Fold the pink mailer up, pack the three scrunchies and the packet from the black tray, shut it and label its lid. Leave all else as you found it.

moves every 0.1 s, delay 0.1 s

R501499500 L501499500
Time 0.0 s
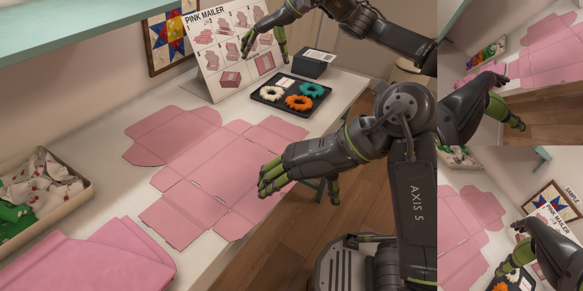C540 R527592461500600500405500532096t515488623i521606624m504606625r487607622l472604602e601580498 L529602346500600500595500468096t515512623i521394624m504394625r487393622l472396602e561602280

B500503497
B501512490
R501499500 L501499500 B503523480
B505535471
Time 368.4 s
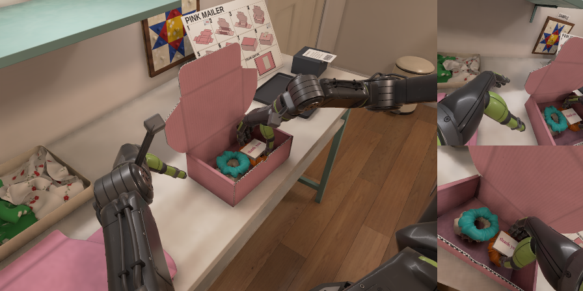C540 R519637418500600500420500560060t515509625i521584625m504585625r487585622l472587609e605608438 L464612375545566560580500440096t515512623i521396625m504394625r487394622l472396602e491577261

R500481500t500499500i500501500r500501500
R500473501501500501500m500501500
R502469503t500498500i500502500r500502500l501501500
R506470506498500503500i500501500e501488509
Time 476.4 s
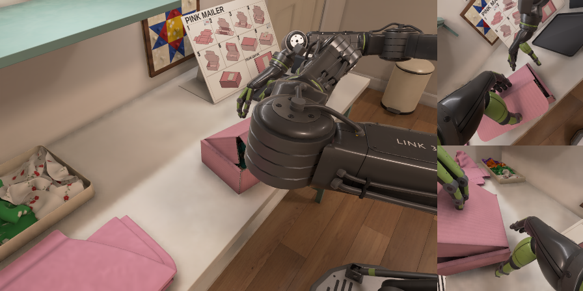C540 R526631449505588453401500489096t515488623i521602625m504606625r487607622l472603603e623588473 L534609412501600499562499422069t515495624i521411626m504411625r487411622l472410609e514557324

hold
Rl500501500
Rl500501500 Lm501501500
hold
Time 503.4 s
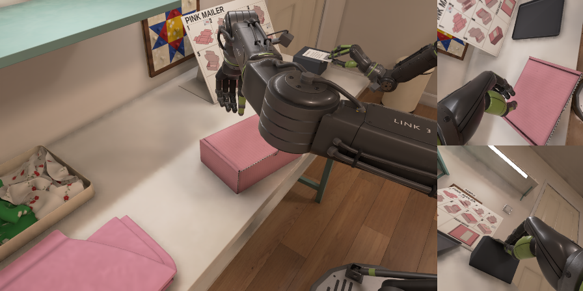C540 R603628539421531553474405517000t515540624i519550625m504551625r487550622l472549610e675580473 L508610423505595469513469406011t515466625i521441625m504440625r487440622l472438609e520557340

R502490498
R503490498
R502492498
R501495499
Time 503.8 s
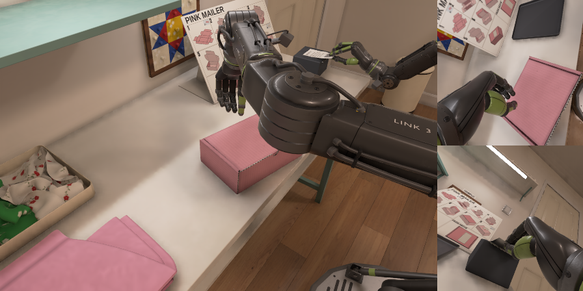C540 R604625539421531553474405517000t515541624i519550626m504551624r488548622l472549610e677577473 L508610423505595470513469406011t515466625i521441625m504440625r487440622l472438609e520557340

hold
hold
hold
R501494498501500501500t501515494i501488496m501498500r500499499
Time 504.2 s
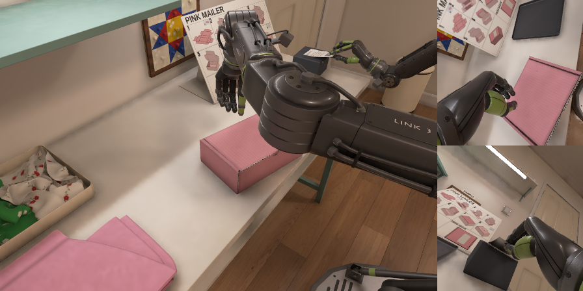C540 R604624539421531553474405517000t515541624i519551626m504551624r488547621l472549610e678577473 L508610423505595469513469406011t515466625i521441625m504440625r487440622l472438609e520557340

R502490497502500503500t501512495i501490496m501499500
R504485496503500504500t500510496i501491497
R504481495504500505500t500509497i500494498r500501501
R504479495504500506500t500509497i500496499r500501500
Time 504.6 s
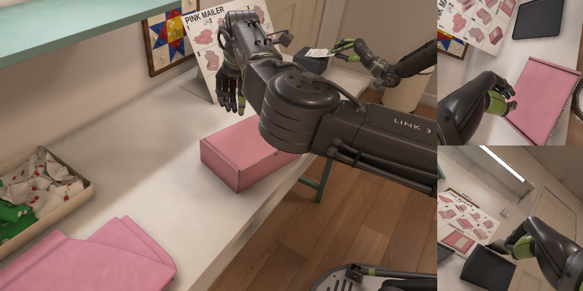C540 R605622539420528553477404515000t515540624i520549625m504552625r488547621l472549610e678576473 L508610423505595469513469406011t515466625i521441625m504440625r487440622l472438609e520557340

R503479492504500507500t500508497i500497499
R502478488505500507500m500498499
R501478484505499507500t500507498
R500482484504499506500m500499499
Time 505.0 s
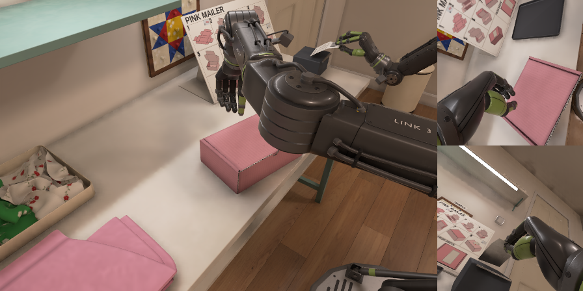C540 R606613536418517555486401510000t515540624i521550625m505552625r488547621l472549610e680573472 L508610423505595469513469406011t515466625i521441625m504440625r487440622l472438609e520557340

R499486487503500505500r500501501
R499491492502500503500
hold
Rr500499500
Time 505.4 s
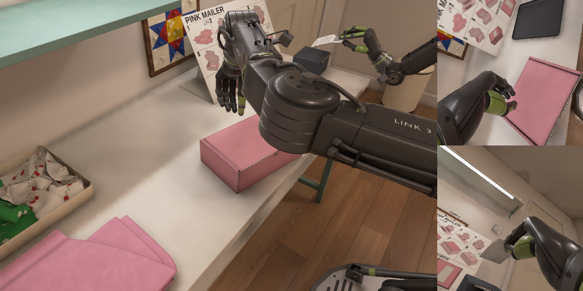C540 R606606531417507555494400504000t515540624i521550626m504553625r488549621l472549610e682571472 L508610423505595469513469406011t515466625i521441625m504440625r487440622l472438609e520557340

hold
R499499497t500506498
R494499491500501500500
R489498483
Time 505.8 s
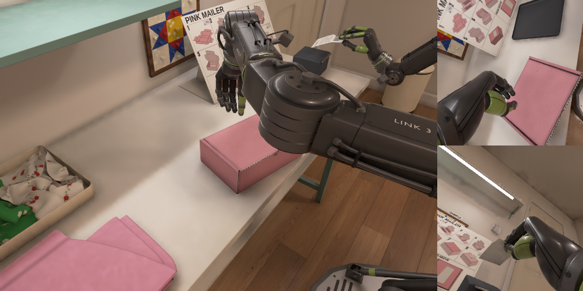C540 R606606531417507555494400504000t515540624i521550626m504553625r487548622l472549610e682571472 L508610423505595469513469406011t515466625i521441625m504440625r487440622l472438609e520557340

R483498473501502500500
R478498465501503500500
R476499462500503501500
R477499462500503501500
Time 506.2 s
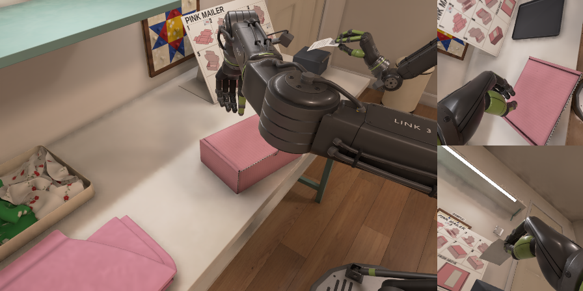C540 R598606520419507558494400504000t515540624i521550626m504553625r487548622l472549610e682570472 L508610423505595469513469406011t515466625i521441625m504440625r487440622l472438609e520557340

R478499463501503500500
R479498463501502500500
R479498462500502501500
R480498462500502501500
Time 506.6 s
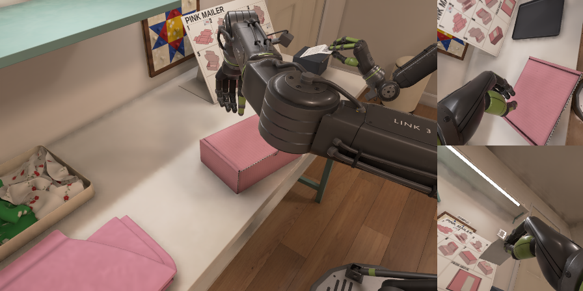C540 R589606505422506562495400504000t515540624i521550626m504553625r487548622l472549610e680574472 L508610423505595469513469406011t515466625i521441625m504440625r487440622l472438609e520557340

R481499462501503500500
R482499463501503500500e485516502
R483499462500502500500
R483500462500502500500
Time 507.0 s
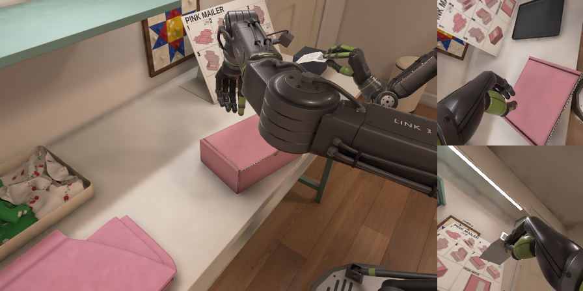C540 R580606489425506565495400503000t515540624i521550626m504553625r487548622l472549610e674581473 L508610423505595469513469406011t515466625i521441625m504440625r487440622l472438609e520557340

R484502460501503500500
R484500459501503501500
R484500459500502501500e475528496
R484501458500502500500
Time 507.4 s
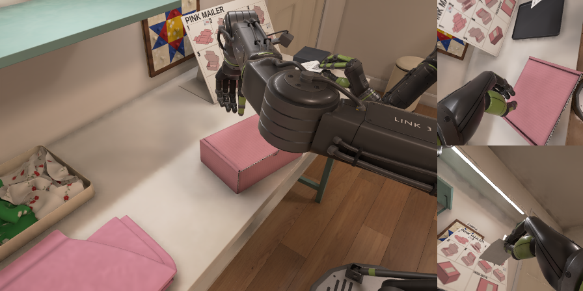C540 R573606472427505569496400503000t515540624i521550626m504553625r487548622l472549610e666592472 L508610423505595469513469406011t515466625i521441625m504440625r487440622l472438609e520557340

R485501457501502500500
R485501456501502501500
R486502457500503501500
R486502459500503500500t501507498i500497499m500498499r500499500e480539474
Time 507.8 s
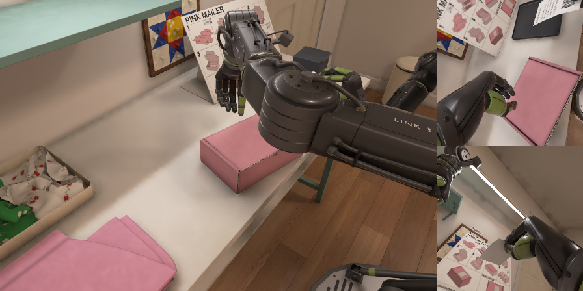C540 R567607457430505571496400503000t515540624i521550626m504553625r487548622l472549610e654605468 L508610423505595469513469406011t515466625i521441625m504440625r487440622l472438609e520557340

R487502460501502500500e485538470
R489502463501502500500 L501499499
R488502465500502500500e484529468
R487504467500503500500
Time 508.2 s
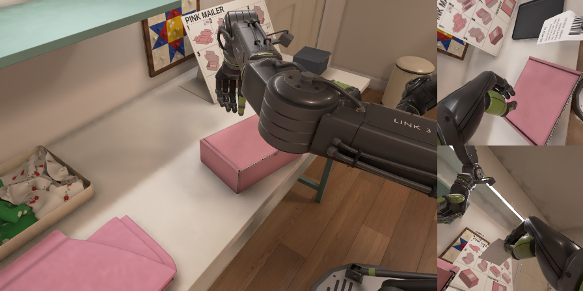C540 R561608438433504574497400503000t516540624i522550626m504553625r487547622l472549610e646621456 L508610423505595469513469406011t515466625i521441625m504440625r487440622l472438609e520557340

R487504470
R487504472501502501500
R485504475
R483504477500501500500
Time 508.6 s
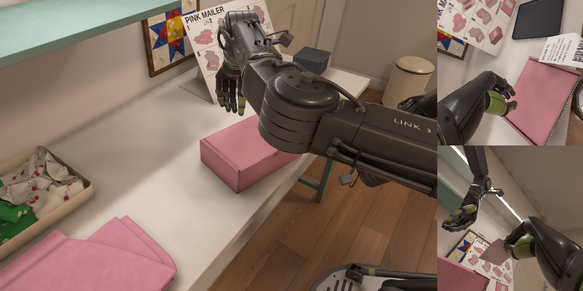C540 R555610425436504577498400503000t516540624i522550626m504553625r487547622l472549610e638630443 L508610423505595470513469406011t515466625i521441625m504440625r487440622l472438609e520557340

R480503480
R478503483
R476503485500501500500
R475502486e476501483
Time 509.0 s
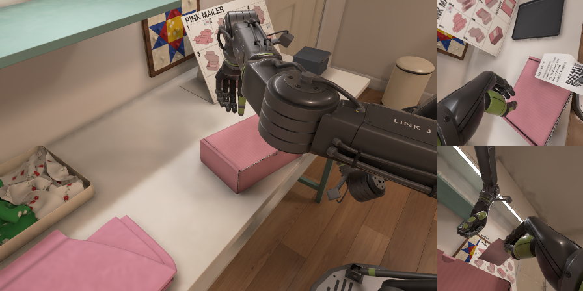C540 R547612417437503578498400503000t516540624i522550626m504553625r487547622l472549610e630634434 L508610423505595470513469406011t515466625i521441625m504440625r487440622l472438609e520557340

R473502488
R473503489500500500500
R477503492500501500500
R483502495
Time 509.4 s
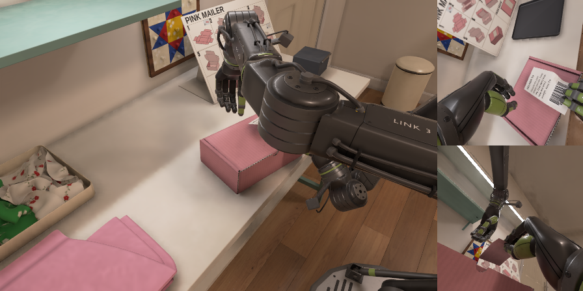C540 R536614412438503579498400502000t516540624i522550626m504553625r487547622l472549610e620634426 L508610423505595470513469406011t515466625i521441625m504440625r487440622l472438609e520557340

R491500497
hold
hold
hold
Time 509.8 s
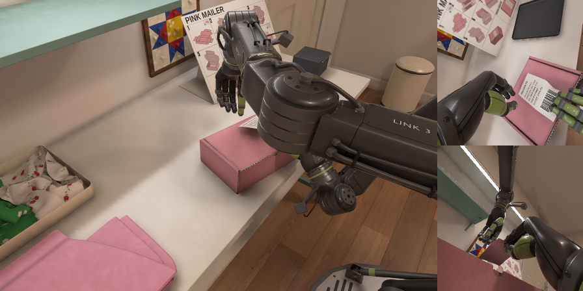C540 R529615410439503579498400502000t516540624i522550626m504553625r487547622l472549610e616634423 L508610423505595470513469406011t515466625i521441625m504440625r487440622l472438609e520557340

hold
hold
R501500500
hold
R502499500
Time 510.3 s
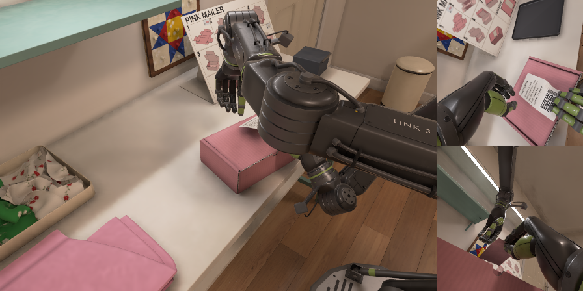C540 R529615410439503579498400502000t516540624i522550626m504553625r487547622l472549610e616634423 L508610423505595470513469406011t515466625i521441625m504440625r487440622l472438609e520557340

hold
R501499500
hold
R499501501
R498503503
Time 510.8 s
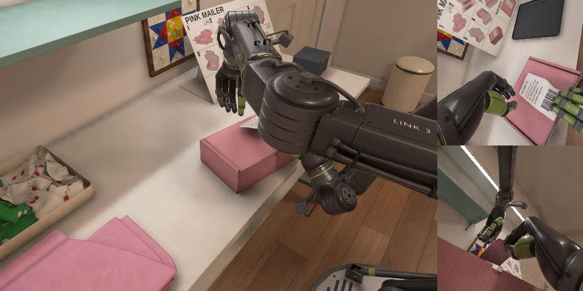C540 R530615410439503579498400502000t516540624i522550626m504553625r487547622l472549610e616634423 L508610423505595470513469406011t515466625i521441625m504440625r487440622l472438609e520557340

R497506504
R497507505
R498506503498500499500
R500505501497500498500e500500500
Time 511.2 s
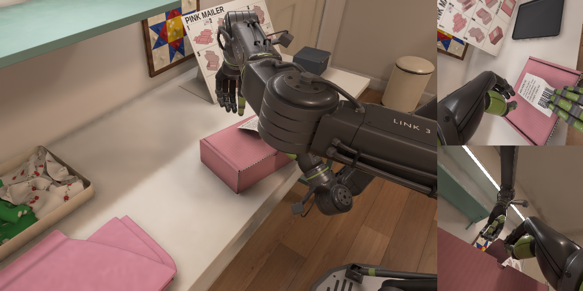C540 R528618412439503579498400502000t516540624i522550626m504553625r487547622l472549610e616634423 L508610423505595470513469406011t515466625i521441625m504440625r487440622l472438609e520557340

R502505498495500496500
R503504498493500494500
R504504497492500493500
R503503497491500493500
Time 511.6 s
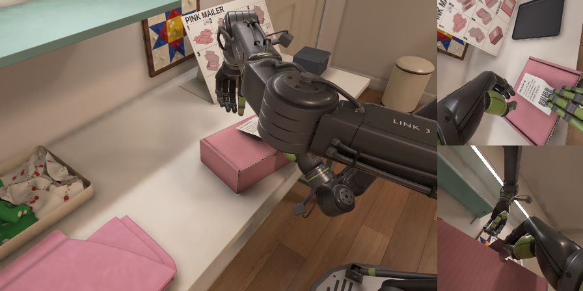C540 R528621412440513579492401510000t516540624i522550626m504553625r487547622l472549610e617635422 L508610423505595470513469406011t515466625i521441625m504440625r487440622l472438609e520557340

R502503498492500495500
R502502499494500496500
hold
hold
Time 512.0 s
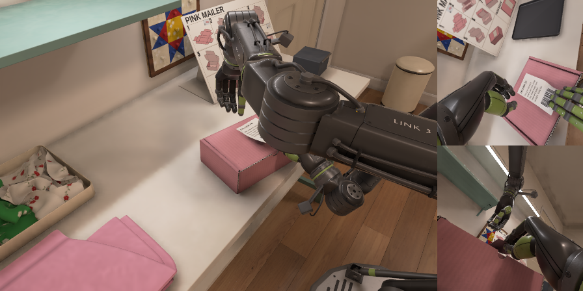C540 R529623411441526576484404521000t516540624i522550626m504553625r487547622l472549610e619636420 L508610423505595470513469406011t515466625i521441625m504440625r487440622l472438609e520557340

hold
L507504503
L514510507
L518515510
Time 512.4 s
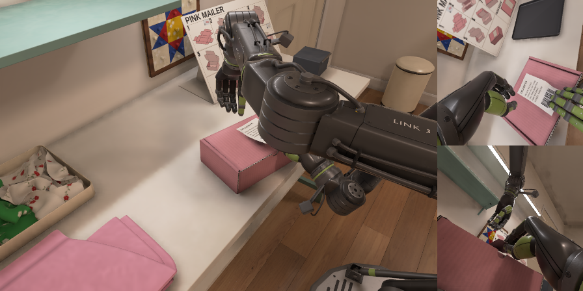C540 R529623411441527576483404522000t516540624i522550626m504553625r487547622l472549610e619636420 L508610423505595470513469406011t515466625i521441625m504440625r487440622l472438609e520557340

L519516511
L515517509e504506509
Re497498502 L510516506
L506514502
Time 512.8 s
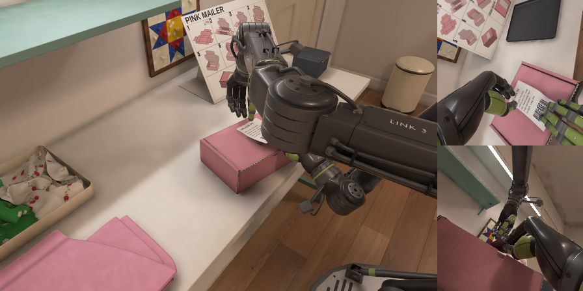C540 R529623411441527576483404522000t516540624i522550626m504553625r487547622l472549610e620636420 L516618427505595469513469406011t515466625i521441625m504440625r487440622l472438609e522560344

L504513500500501500500
L502507499
L502507499
L501505499
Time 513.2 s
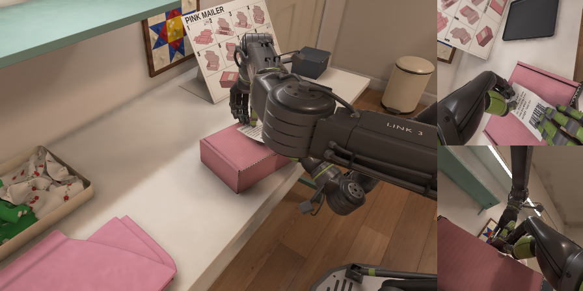C540 R529623411441527576483404522000t516540624i522550626m504553625r487547622l472549610e619636421 L517623428504595469512469406011t515466625i521441625m504440625r487440622l472438609e522564345

Rt501508497r500498499
L500501499
Li500499501
hold
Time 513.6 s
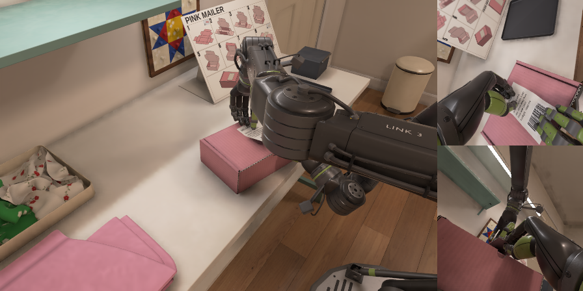C540 R529623411441527576483404522000t516540624i522551626m504552625r487547621l472549610e619636421 L517625428504595470512469406010t515466625i521442625m504441625r487440622l472438609e522564345

Li500498501m500500501
Rt501505498r501500500 Li500497501
R500497500t500502500i500499500m500499500r501500500
R499496500t500499500i500501500m500501500r500501500l500501500
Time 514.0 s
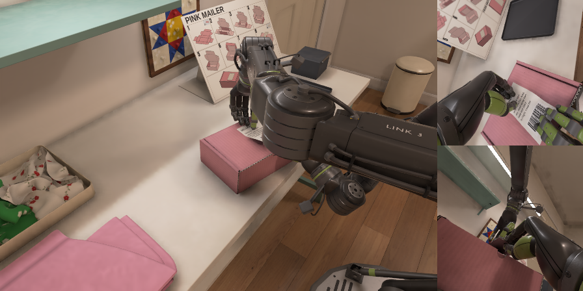C540 R529623411441527576483404522000t516540624i522551626m504552625r487546621l472549610e619636421 L517625428504595470512469406009t515466625i521442625m504441625r487440622l472438609e522564345

R500495499t500497500i500503501m500504500r499503500l500504500 Li500496501
R500495498t500500499i500501501m500501500r499501500l500501500 Lm500499500
R502496496t500499500i500504501m500502500r500502500l500502500
R505497493t500493500i500512500m500508500r500513500l500510500 Li500495501
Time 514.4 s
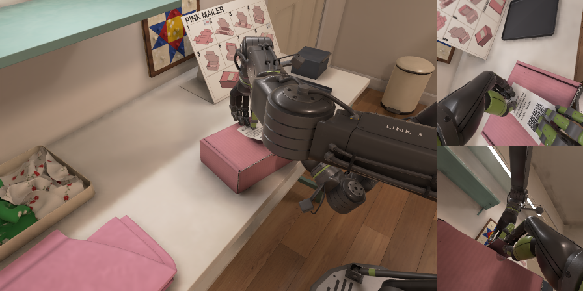C540 R529621411441527576483404522002t516536624i522552626m504554625r487548621l472551610e618635421 L517625428504595470512469406009t515466625i521442625m504441625r487440622l472438609e522564345

R508498490t500490499i500513500m500509500l500515500
R510499489t500491499i500512500r500509500 Li500494502
R510499488t500495499i499503499r500506500 Li500493502m500498501
R508499488
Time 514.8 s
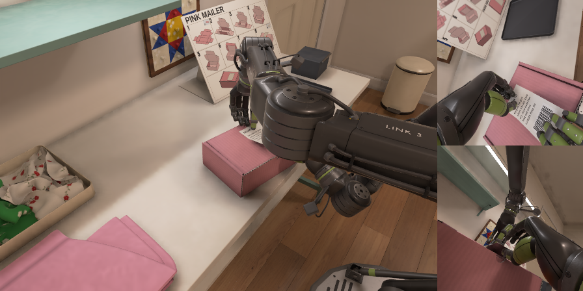C540 R531621408441527576483404521021t515527624i522564626m504562625r487560621l472564610e620636419 L517625428504595470512469406009t515466625i521443624m504441625r487440622l472438609e522564345

R506499490t499498500 Li501492502
R505500493
hold
Rt500499500
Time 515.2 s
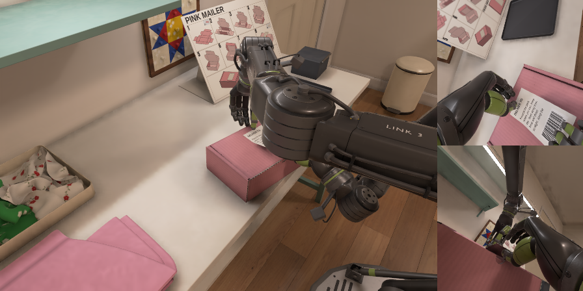C540 R534621405441527576484404522022t515526624i521564625m504563625r487564621l472566610e620637417 L517625428504595470512469406010t515466625i521442625m504441625r487440622l472438609e522564345

Rt500499501 Li500492503
hold
Rt500499501
R501498500 Li501491502
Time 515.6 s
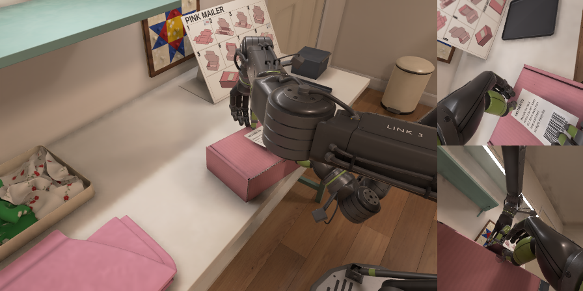C540 R534621404441527576483404522021t515527624i521564625m504563625r487564621l472566610e620637417 L517624428504595470512469406010t515466625i521442625m504440625r487440622l472438609e522564345

R500496501 Lm500501500
R499496502t500501500
R498496503t500501500
R497497504 Li501490502
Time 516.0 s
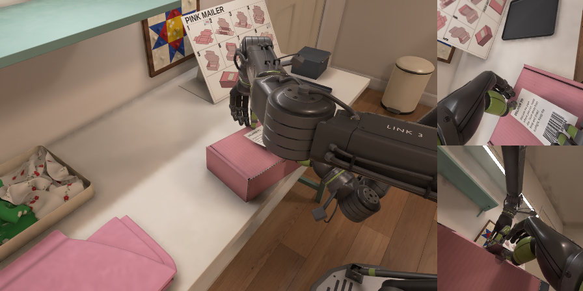C540 R534620404441527576483404522022t515526625i521564625m504563625r487564621l472566610e620637417 L517624428504595470512469406010t515466625i521442626m504440626r487440622l472438609e522564345

R497499503t500501500
R498499502 Li500490502
Li500489502
R501499500
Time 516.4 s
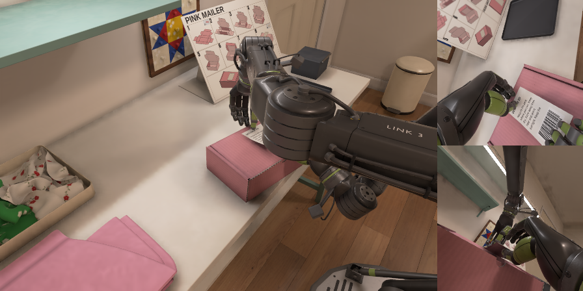C540 R533620406441527576483404522021t515527625i521564625m504563625r487564621l472566610e620637417 L517624428504595470512469406010t515466625i521442625m504441626r487440622l472438609e522564345

hold
L501501500i501489502
L501499499500499500500
L502495498
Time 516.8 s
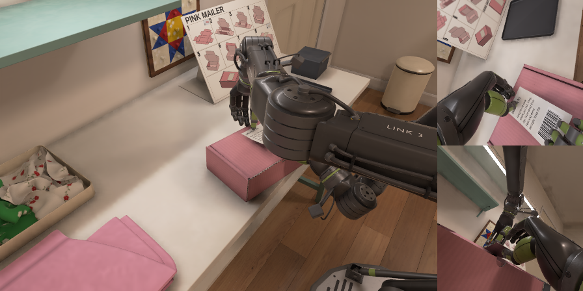C540 R532620406441527576483404522021t515528625i521564625m504563625r487564621l472566610e620637418 L517624428504595470512469406010t515466625i521441625m504441626r487440622l472438609e522564345

L505491494500498500500e497490494
Re497499502 L509489488i500496501
L514492480i500506499
L517497476i499509499
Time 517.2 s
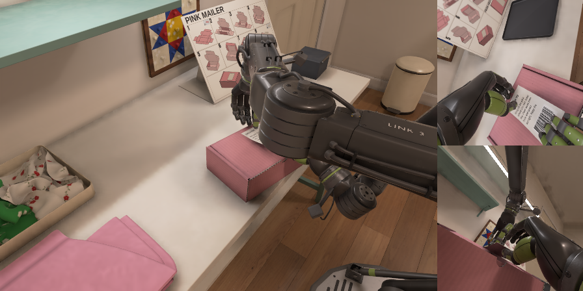C540 R532620406441527576483404522021t515528625i521564625m504563625r487564621l472566610e619637418 L519622425505595470514469406015t515466625i522431627m504441626r487440622l472438609e520561342

L514503481i500508499
L509506490i500504499
L505508496
L503507499
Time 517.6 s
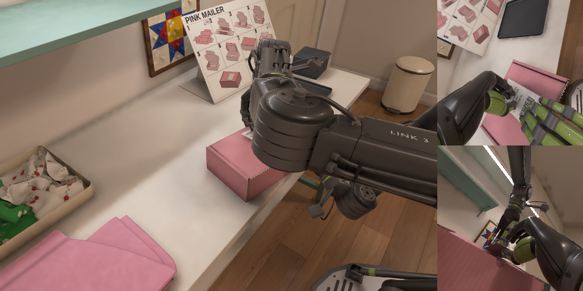C540 R532620406441527576483404521021t515528625i521564625m504563625r487564621l472566610e619637418 L524623418505595470514470406011t515466625i521440626m504441626r487440622l472438609e517560334

L501505500
L501504499
Rt500501499 Lm500499500
hold
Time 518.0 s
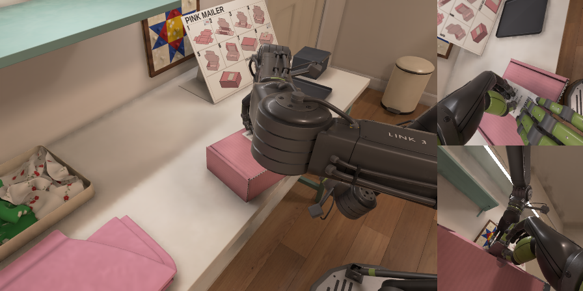C540 R532620406441527576483404522022t515527625i521564625m504563625r487564621l472566610e619637418 L525625418505595470514470406009t515466625i521443625m504442625r487440622l472438609e517561334

Li500497501m500498500
Rt500503499
Li499496502m500498501
Rt500504499 Li499495502m500498501
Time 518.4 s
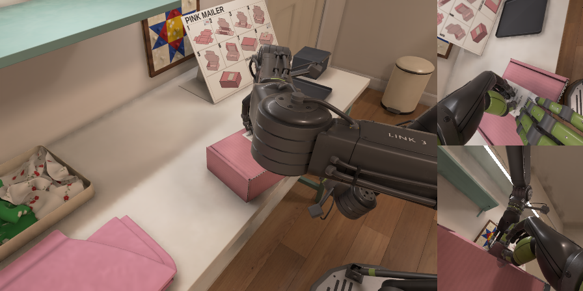C540 R532620406441527576483404522023t515526624i521564625m504563625r487564621l472566610e619637418 L525625418505595470514470406009t515466625i521443625m504441625r487440622l472438609e517561334

hold
R502498498t500504500 L500502499i500494502m500498501
R503498497t500504500
R503498496 Li501493502
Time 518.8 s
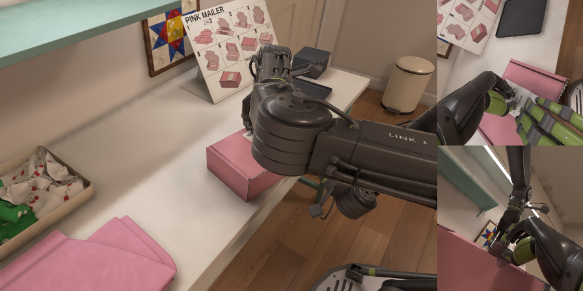C540 R533620406441527576483404521022t515526624i521564625m504563625r487564621l472566610e619637418 L525625418505595470514470406009t515466625i520443625m504441625r487440622l472438609e517561334

R503498496t500505499 Li501492501
R504497496
R504497496 Li501491501
hold
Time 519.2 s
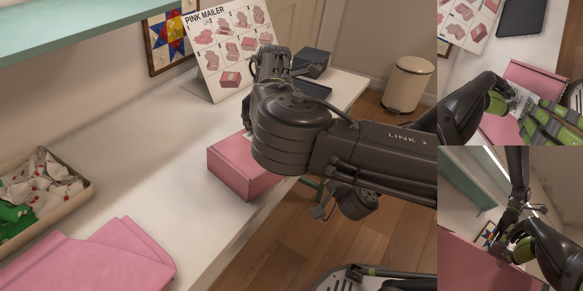C540 R533619404441527576484404521019t515529624i521564625m504563625r487564621l472566610e619637417 L525625418505595470514470406010t515466625i521442625m504441625r487440622l472438609e517561334

Li500493502
hold
hold
R502499498
R503498496500499500500
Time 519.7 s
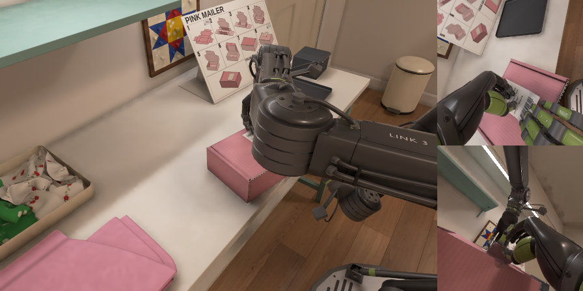C540 R534619404441527576483404522018t515531624i521564625m504563625r487564621l472566610e620637417 L525625417505595470514470406010t515466625i521441625m504441625r487440622l472438609e517561334

R506498493
R510499490500499500500 Li500493503
R515501484500499500500
R519505479t500499500r501498500l500498500
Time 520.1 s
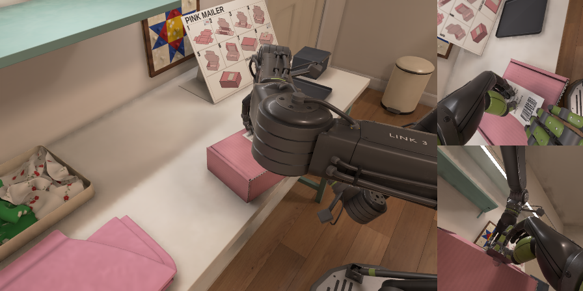C540 R535619402441527576483404521018t515531624i521564625m504563625r487564621l472566610e621638416 L525625417505595470514470406010t515466625i521441625m504441625r487440622l472438609e517561334

R520513482t500503500i500498500m500499500e518507485
R519520489i500496500m500497500r500497500l500497500
R513525496t500502500i500499500m500499500 Li501492502m500501500
R505527502t500502500i500497500m500496500r500497500l500497500
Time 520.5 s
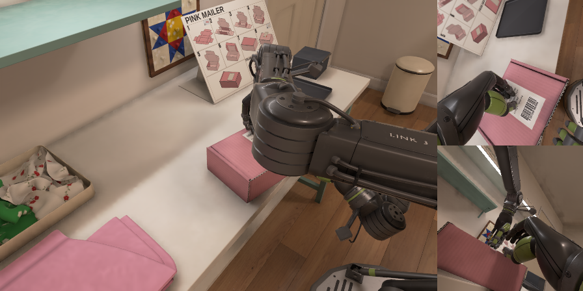C540 R544624394440527575483404521014t515532624i521562625m504562625r488562621l472564610e627640411 L525624418505595470514470406011t515466625i521441626m504439626r487440622l472438609e517561334

R500523505i500499500m499500500
R499515506t500505498i500497499m500499499 Li501491501
R499507504t500499500i500499500m500499500
Rt500503500i500498500m500498500
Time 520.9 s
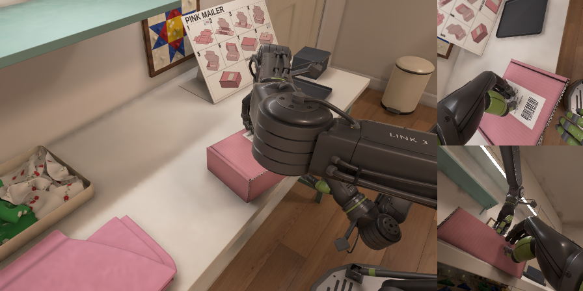C540 R545634395440527575483404521010t515535623i521559625m504560625r488559621l472561610e630641411 L525625418505595470514470406010t515466625i521442626m504440626r487440622l472438609e517561334

Rt500503500i500498500 Li500491502
Rt500500501i500500501
Rt500501500i500499500m500499500 L501502499
Rt500498501i500501500m500500501 L500498499
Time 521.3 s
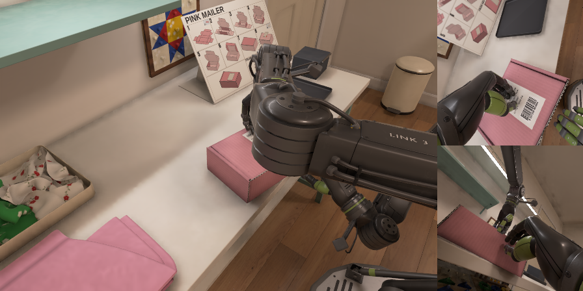C540 R545634396440527575483404521005t515538623i521557625m504558625r488559621l472561610e630641411 L525625417505595470514470406010t515466625i521441625m504441625r487440622l472438609e517561334

L500493499
R500500501 L502490499
R499499502 L504490499i500502500
R498499504 L503493499i500507499
